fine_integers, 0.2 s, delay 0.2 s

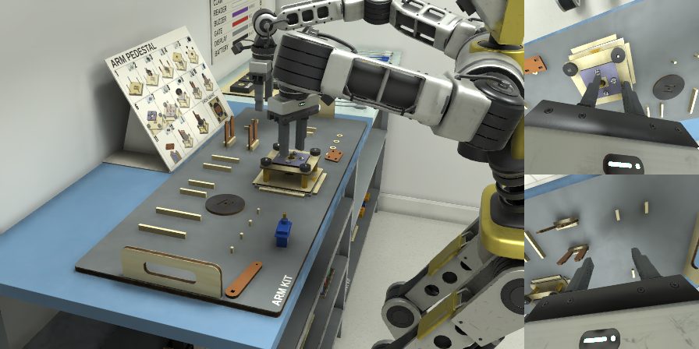R 582 -217 110, 0 0 -100, 4 -100 0, 69. L 421 39 106, 0 0 -100, 46 89 0, 38. Base. Camera 97 1110 588, 31 -84 -44, -94 -35 1
58161,-21696,11027,31401,565,-12,6866,42111,3924,10572,7519,30491,9,3783,0,0,0

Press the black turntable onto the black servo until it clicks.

58170,-21673,11030,31413,555,-18,6866,48444,12756,9641,6406,30739,-40,8191,-5,0,-2
